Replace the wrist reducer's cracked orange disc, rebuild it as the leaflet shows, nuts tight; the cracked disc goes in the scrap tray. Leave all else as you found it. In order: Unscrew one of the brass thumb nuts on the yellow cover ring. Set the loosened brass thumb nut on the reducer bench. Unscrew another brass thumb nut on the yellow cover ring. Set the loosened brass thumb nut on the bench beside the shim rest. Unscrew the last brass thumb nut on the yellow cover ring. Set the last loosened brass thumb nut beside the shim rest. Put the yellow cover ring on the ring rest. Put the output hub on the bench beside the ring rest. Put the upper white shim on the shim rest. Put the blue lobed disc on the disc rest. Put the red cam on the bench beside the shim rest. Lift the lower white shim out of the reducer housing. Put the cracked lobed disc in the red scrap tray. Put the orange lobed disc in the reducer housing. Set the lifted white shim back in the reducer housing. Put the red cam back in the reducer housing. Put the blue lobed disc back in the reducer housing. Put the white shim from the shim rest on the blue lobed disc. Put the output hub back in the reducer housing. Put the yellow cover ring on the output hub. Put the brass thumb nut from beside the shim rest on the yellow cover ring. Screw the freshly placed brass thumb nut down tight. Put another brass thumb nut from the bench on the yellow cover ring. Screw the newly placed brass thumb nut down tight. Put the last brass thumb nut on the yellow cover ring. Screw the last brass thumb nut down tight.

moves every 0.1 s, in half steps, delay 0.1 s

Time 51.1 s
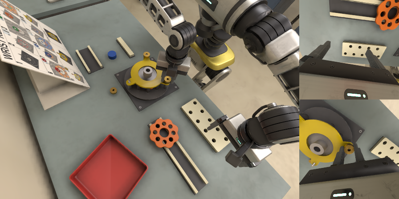C562 R525621337500600500600500500028e486548395 L564613272500600500455500589110e630585285

R500500500500390500500
R500500500500392500500
R500500500500392500500
R500500500500390500500
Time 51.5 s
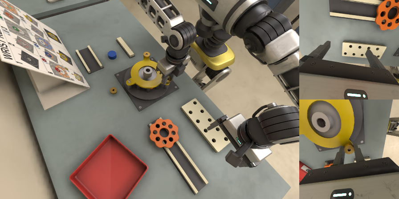C562 R525621337500600500568500574028e484552395 L564613272500600500455500589110e630585285

R500500500500390500500
R500500500500392500500
R500500500500392500500
R500500500500390500500
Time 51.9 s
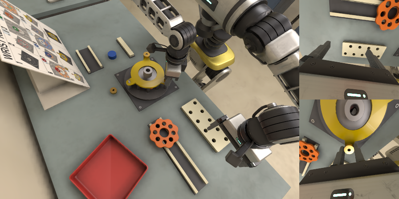C562 R525621337500600500491500600028e484555395 L564613272500600500455500589110e630585285

R500500500500390500500
R500500500500392500500
R500500500500392500500
R500500500500390502500
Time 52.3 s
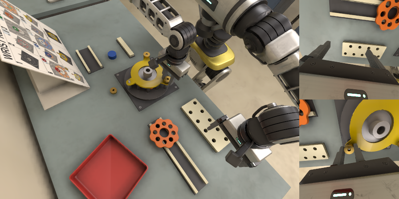C562 R525621337500600500420500560028e483557395 L564613272500600500455500589110e630585285

R500500500500390502500
R500500500500394500500
R500500500500404500500
R500500500500426500512
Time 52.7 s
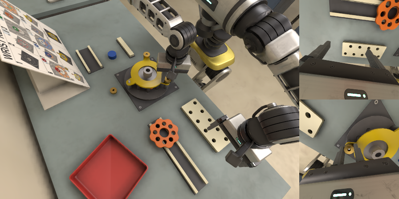C562 R525621337500600500401500485028e483559395 L564613272500600500455500589110e630585285

R500502500500486500500e502492498
R500500500500550500500
R500500498500588500500
R500500500500604500500
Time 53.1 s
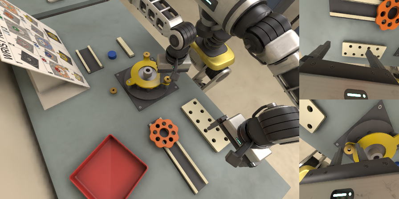C562 R525621337500600500400500509040e483557395 L564613272500600500455500589110e630585285

R500500500500608500500
R500500500500608500500
R500500500500608500500
R500500500500610500500
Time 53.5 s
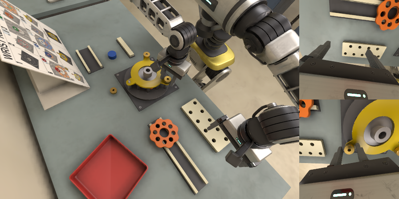C562 R525621337500600500439500579040e484555395 L564613272500600500455500589110e630585285

R500500500500610500500
R500500500500608500500
R500500500500608500500
R500500500500608500500
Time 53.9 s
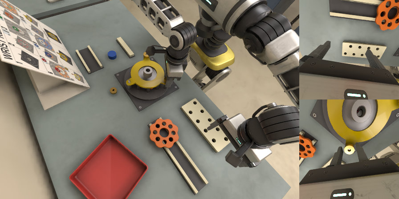C562 R525621337500600500518500598040e484553395 L564613272500600500455500589110e630585285

R500500500500608500500
R500500500500610500500
R500500500500610500500
R502500500498608500500e504480501
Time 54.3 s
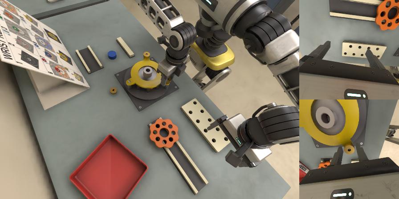C562 R525621337500600501585499553040e485551394 L564613272500600500455500589110e630585285

R500500500498608500500
R500500500500608500500
R500500500502610500500
R500498500500610500500
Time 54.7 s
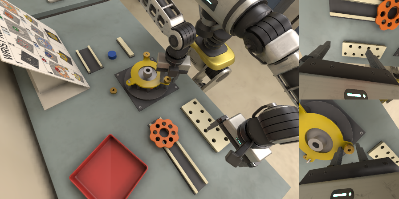C562 R525621337500600500596500472040e486547394 L564613272500600500455500589110e630585285

R500500500500608500500
R500500500500608500500
R500500500500608500500
R500500500500608500500
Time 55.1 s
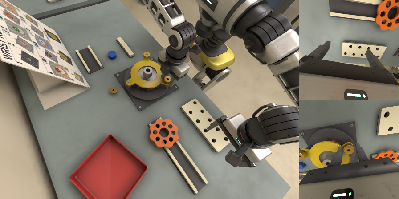C562 R525621337500600500544500410040e488543394 L564613272500600500455500589110e630585285

R500500500500610500500e517472496
R500500500500608500500
R500500500500596500500
R500500500500578500500
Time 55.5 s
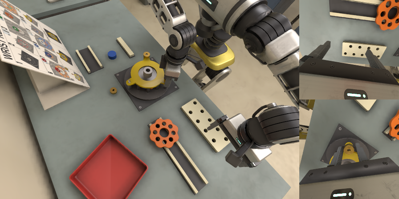C562 R525621337500600500467500406040e491537394 L564613272500600500455500589110e630585285

R500500500500546500500
R500500500500516500500
hold
hold
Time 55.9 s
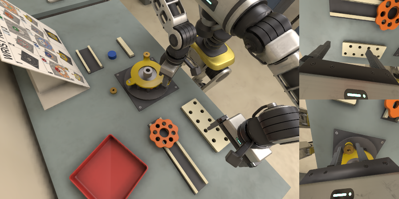C562 R525621337500600500448500415040e492536394 L564613272500600500455500589110e630585285

R500500500500466500460
R500500500500430500500
R500500500500408500500
R500498500500396500500
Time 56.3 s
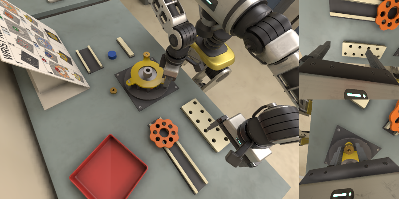C562 R526621337500600500490500400040e490539394 L564613272500600500455500589110e630585285

R498500500500392500500
R500500500500392500500
R500500500500392500500
R500500500500392500500
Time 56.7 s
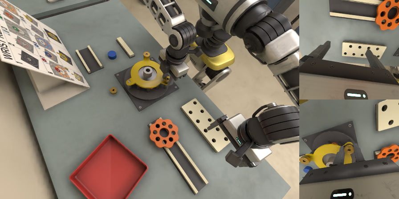C562 R525621337500600500567500426028e487544394 L564613272500600500455500589110e630585285

R500500500500392500500
R500500500500390500500
R500500500500390500500
R500500500500392500500
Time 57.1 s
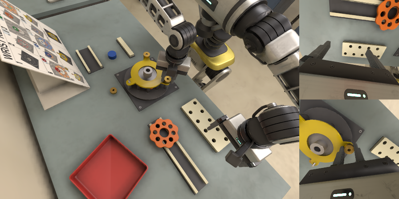C562 R525621337500600500600500500028e485548395 L564613272500600500455500589110e630585285

R500500498500392500500
R500500500500390500500
R500500500500390500500
R500500500500392500500
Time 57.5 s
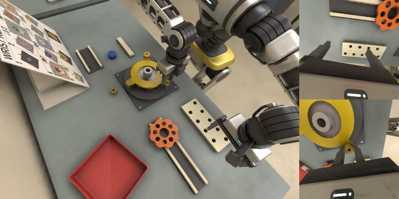C562 R525621337500600500567500574028e484552395 L564613272500600500455500589110e630585285

R500500500500392500500
R500500500500390500500
R500500500500390500500
R500500500500390500500
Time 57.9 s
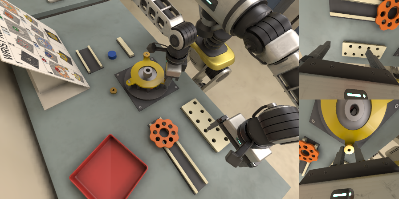C562 R525621337500600500491500600028e484555395 L564613272500600500455500589110e630585285

R500500500500392500500
R500500500500392500500
R500500500500390500500
R500500500500390500500
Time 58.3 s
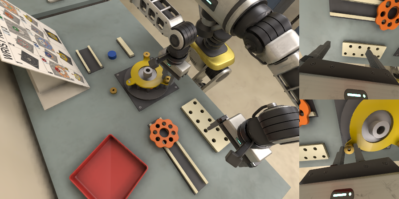C562 R525621337500600500420500560028e483557395 L564613272500600500455500589110e630585285

R500500500500392500500
R500500500500394500500
R500500500500404500500
R500500500500426500512
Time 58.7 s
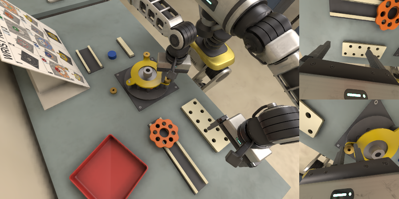C562 R525621337500600500401500485028e483559395 L564613272500600500455500589110e630585285

R500500500500486500500
R500500500500550500500e502490498
R500500500500588500500
R500500498500604500500
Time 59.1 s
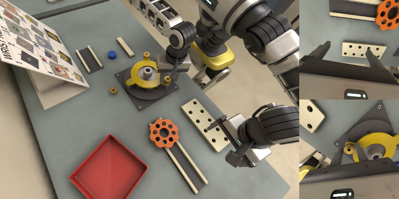C562 R525621337500600499400500509040e483557395 L564613272500600500455500589110e630585285

R500500500500608500500
R500500500500608500500
R500500500500608500500
R500500500500608500500
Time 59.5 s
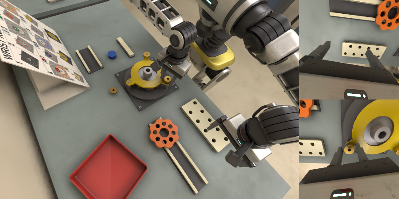C562 R525621337499600500439500579040e484556395 L564613272500600500455500589110e630585285

R500500500500610500500
R500500500500610500500
R500500500500608500500
R500500500500608500500e502484502
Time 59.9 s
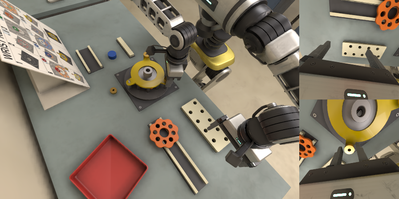C562 R525621337500600500518500598040e484554395 L564613272500600500455500589110e630585285

R500500500500608500500
R502500500498608500500
R500500500498610500500
R500500500500610500500
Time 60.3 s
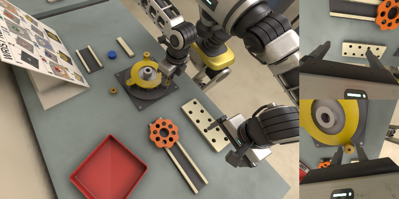C562 R525621337500600500585500553040e485551395 L564613272500600500455500589110e630585285

R500500500500608500500
R500500500500608500500
R500500500500610500500e506478501
R500500500500608500500
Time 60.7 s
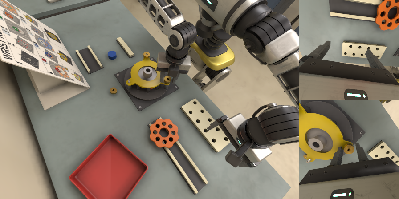C562 R525621337500600500596500472040e486547394 L564613272500600500455500589110e630585285

R500500500500608500500
R500500500500610500500
R500500500500610500500
R500500500500608500500
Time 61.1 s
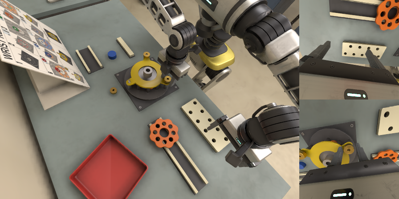C562 R525621337500600500544500410040e488543394 L564613272500600500455500589110e630585285

R500500500500608500500
R500500500500606500500
R500500500500596500500
R500498500500580500500
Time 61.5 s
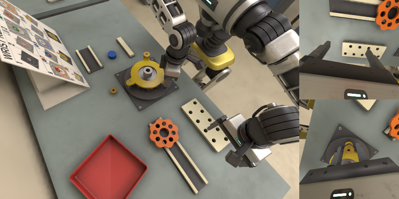C562 R525621337500600500467500406040e490538394 L564613272500600500455500589110e630585285

R500500500500546500500
R500500500500516500500
R500500500500502500500
hold
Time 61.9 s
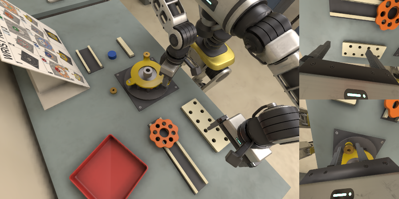C562 R525621337500600500448500415040e491537394 L564613272500600500455500589110e630585285

R500500500500494500460
R500500500500466500500
R500500500500434500500
R500500500500410500500
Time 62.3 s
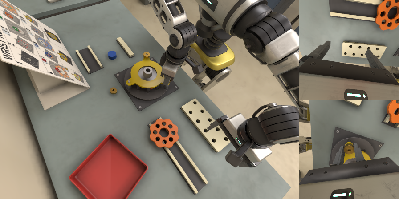C562 R526621337500600500472500404029e490539394 L564613272500600500455500589110e630585285

R500500500500396500500
R500500500500392500500
R500500500500392500500
R500500500500390500500
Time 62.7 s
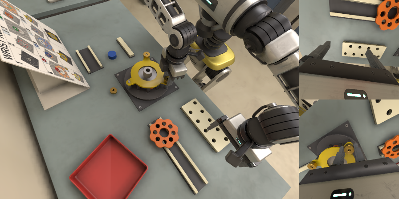C562 R526621337500600500550500413029e487544394 L564613272500600500455500589110e630585285

R500500500500390500500
R500500498500392500500
R500500498500392500500
R500500498500392500500
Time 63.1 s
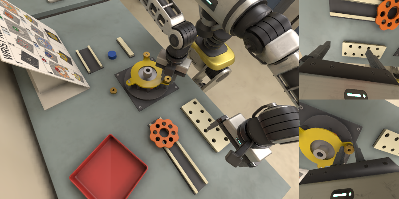C562 R525621337500600500598500479029e485548395 L564613272500600500455500589110e630585285

R500500498500390500500
R500500498500390500500
R500500498500392500500
R500500498500392500500
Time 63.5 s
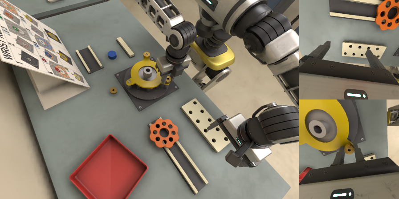C562 R525621337500600500581500558029e484552395 L564613272500600500455500589110e630585285

R500500498500390500500
R500500498500390500500
R500500498500392500500e500506498
R500500498500392500500
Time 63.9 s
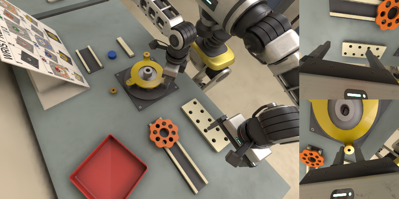C562 R525621337500600500512500599029e484554395 L564613272500600500455500589110e630585285

R500500500500390500500
R500500500500390500500
R500500500500390500500
R500500500500392500500
